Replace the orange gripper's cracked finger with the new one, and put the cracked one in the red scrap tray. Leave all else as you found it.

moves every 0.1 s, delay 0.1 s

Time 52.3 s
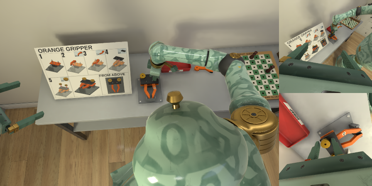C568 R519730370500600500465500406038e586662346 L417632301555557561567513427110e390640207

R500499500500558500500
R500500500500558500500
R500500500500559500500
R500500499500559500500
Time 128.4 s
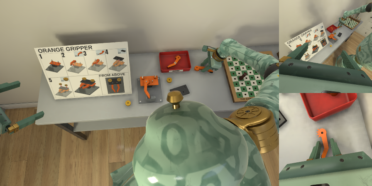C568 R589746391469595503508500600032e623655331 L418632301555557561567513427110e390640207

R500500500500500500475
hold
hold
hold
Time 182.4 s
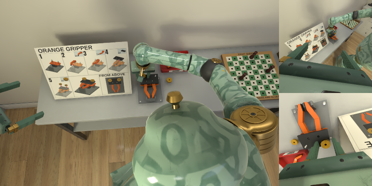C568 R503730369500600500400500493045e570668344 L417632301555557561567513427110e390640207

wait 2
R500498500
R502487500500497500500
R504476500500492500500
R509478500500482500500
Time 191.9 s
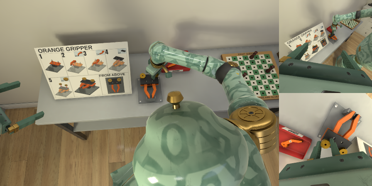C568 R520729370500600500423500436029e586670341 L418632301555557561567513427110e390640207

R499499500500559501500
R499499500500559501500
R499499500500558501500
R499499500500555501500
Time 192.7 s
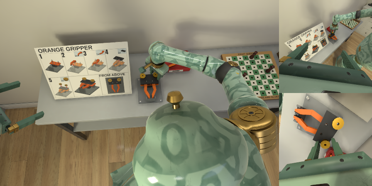C568 R519729370500600500432500573038e586670341 L417632301555557561567513427110e390640207

R501499500500500500500
hold
hold
hold
R500500500500479500500
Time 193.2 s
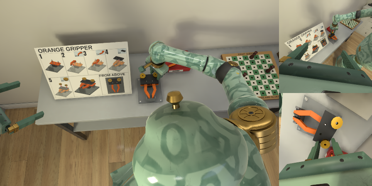C568 R519729370499600500432500574038e586670342 L417632301555557561567513427110e390640207

R500500500500459500500
R500500499501447500500
R500499499501444500500e500503498
R501499500500442500500
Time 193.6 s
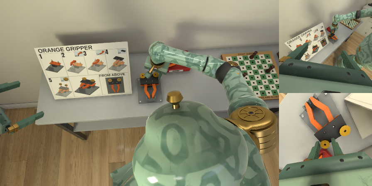C568 R519729370499600500401499514038e586670341 L417632301555557561567513427110e390640207

R500500500500442500500
R500500500500442500500
R500500499501441500500
R500499499501442500500
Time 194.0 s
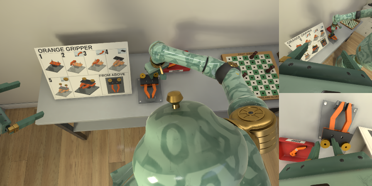C568 R519729370499600500423499436038e586671341 L417632301555557561567513427110e390640207

R501500499501442500500
R501500500500442499500
R500500500500442499500
R500499500500442500500e499503498
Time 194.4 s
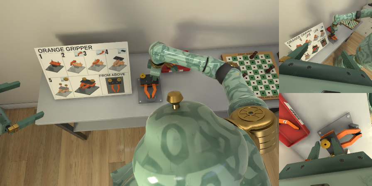C568 R519729370500600500485500401038e586671341 L418632301555557561567513427110e390640207

R500499500500441500500
R500500499501441500500
R500500500501442500500
R501500500500442500500
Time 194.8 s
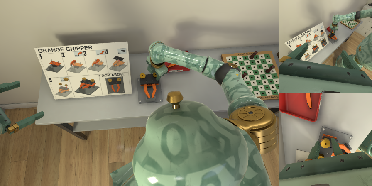C568 R519729370500600500571500430038e585671341 L417632301555557561567513427110e390640207

R501499500500442500500
R500499499501441500500
R500499499501442500500
R500500500500442500500
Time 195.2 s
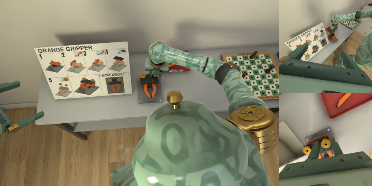C568 R519729370500600500600500507038e586671341 L417632301555557561567513427110e390640207

R500500500500442500500
R500500500500442500500
R501499500500442500500
R500499500500445500500e500503498
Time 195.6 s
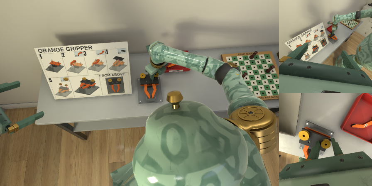C568 R519729370500600500562500579038e585671341 L417632301555557561567513427110e390640207

R500500499500451501480
R500500499500469501500
R500499499500488500500
hold
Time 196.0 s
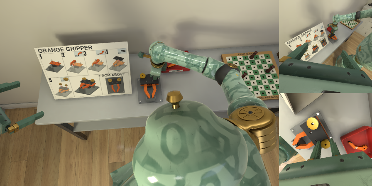C568 R519729370500600500519500598028e585672340 L417632301555557561567513427110e390640207

R500499499500504500500
R500499499500521500500
R500499499500539500500
R500499499500552500500
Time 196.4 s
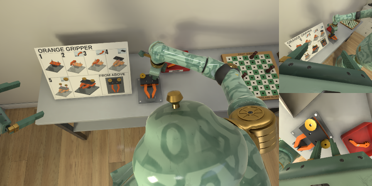C568 R519729370500600500546500589028e586672341 L417632301555557561567513427110e390640207

R500500499500557500500
R500500499500559500500
R500500499500558500500
R500500499500559500500e500502498
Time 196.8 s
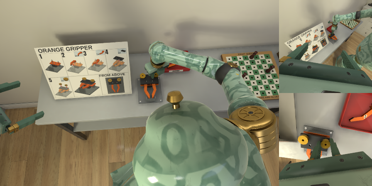C568 R520729370500600500596500527028e586671341 L418632301555557561567513427110e390640207

R500500499500559501500
R500500499500558501500
R499500499499558500500
R499500499499558500500
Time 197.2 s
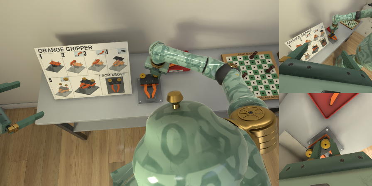C568 R520729370500600500585500447028e586671341 L418632301555557561567513427110e390640207

R499500499500559501500
R499500499500559501500
R499500499500558501500
R499500499500558501500
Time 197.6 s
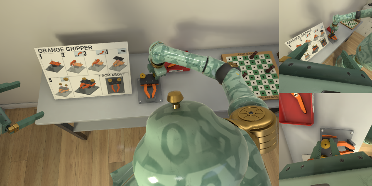C568 R520729370500600500517500401028e586671341 L418632301555557561567513427110e390640207

R499500499500559501500e500503499
R499500499500558501500
R499500499500558501500
R499500500500558501500
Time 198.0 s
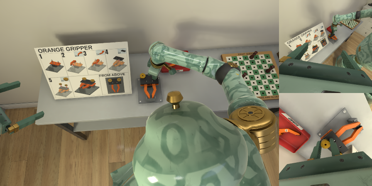C568 R520729370500600500438500422028e586671341 L418632301555557561567513427110e390640207

R499500500500558501500
R499500500500558501500
R499500500500559501500
R499500500500559501500
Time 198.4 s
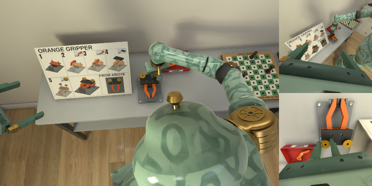C568 R520729370500600500400500494028e586670341 L418632301555557561567513427110e390640207

R499500500500558501500e500502498
R500500500500555501500
R500500500500549501510
R500500500500531501500
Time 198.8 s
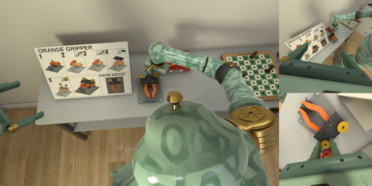C568 R519729370500600500425500566037e586671341 L417632301555557561567513427110e390640207

hold
hold
R500499500500500500500
hold
hold
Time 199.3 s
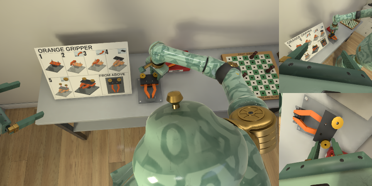C568 R519729370500600500432500574038e586671341 L417632301555557561567513427110e390640207

hold
R500500499500479500500
R500500499500459500500
R500500500501447500500
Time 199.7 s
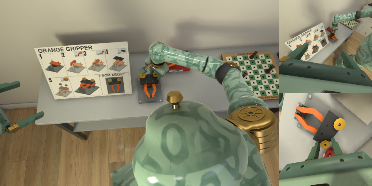C568 R519729370500600500415500552038e586671341 L417632301555557561567513427110e390640207

R501500500501443500500
R501500500500442500500
R500499500500442500500
R500499500500442500500
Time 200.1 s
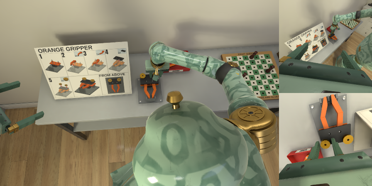C568 R519730370500600500401500483038e586671341 L417632301555557561567513427110e390640207

R500499499500442500500e499503498
R501500499501442500500
R500500500501441500500
R500500500501441500500
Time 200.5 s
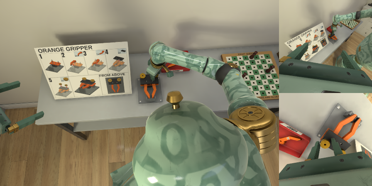C568 R519729370499600500455500410038e586671341 L417632301555557561567513427110e390640207

R500499500500441499500
R500499500500442499500
R500499500500442500500
R500500499500442500500
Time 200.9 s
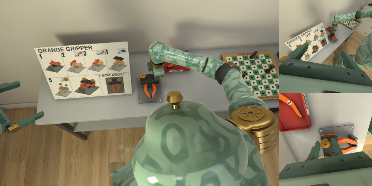C568 R519729370500600500537500407038e585671341 L417632301555557561567513427110e390640207

R501500500501442500500
R500500500501442500500
R500500500500442500500
R500499500500442500500
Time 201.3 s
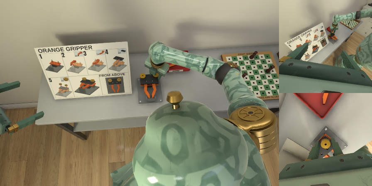C568 R519729370500600500594500465038e585671341 L417632301555557561567513427110e390640207

R500499500500441500500e500503498
R501500499500442500500
R500500499500442500500
R500499500501442501500
